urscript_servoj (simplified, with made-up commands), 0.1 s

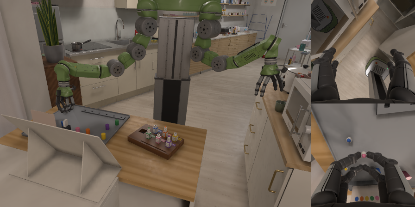R joints 59 24 20 57 146 118 10, 378 -655 58, 13 -4 -99, 32 95 0, 9, tips 19 -11 146, 18 15 146, -18 5 146, -18 -7 146. L joints 45 -15 83 60 69 -157 140, 391 508 254, 15 15 -98, 46 -89 -6, 126, tips 18 74 147, 18 -74 147, -18 -74 147, -18 74 147. Torso joints 805. Base. Camera 1491 -75 672, -90 -3 -43, -5 100 4
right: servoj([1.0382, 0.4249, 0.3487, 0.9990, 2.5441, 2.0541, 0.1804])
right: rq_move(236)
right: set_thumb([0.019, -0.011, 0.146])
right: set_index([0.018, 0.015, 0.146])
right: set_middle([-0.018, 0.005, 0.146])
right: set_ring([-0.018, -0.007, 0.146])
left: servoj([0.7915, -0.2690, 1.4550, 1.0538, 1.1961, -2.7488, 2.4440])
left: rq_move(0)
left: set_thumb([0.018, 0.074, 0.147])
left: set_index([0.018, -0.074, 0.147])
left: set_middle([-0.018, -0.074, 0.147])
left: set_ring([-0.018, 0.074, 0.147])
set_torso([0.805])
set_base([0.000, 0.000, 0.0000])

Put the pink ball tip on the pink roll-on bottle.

right: servoj([1.0379, 0.4221, 0.3622, 1.0035, 2.5317, 2.0768, 0.1695])
right: rq_move(255)
right: set_thumb([0.019, -0.005, 0.144])
right: set_index([0.018, 0.007, 0.144])
right: set_middle([-0.018, -0.003, 0.142])
right: set_ring([-0.018, 0.000, 0.143])
set_base([0.000, 0.000, 0.0002])
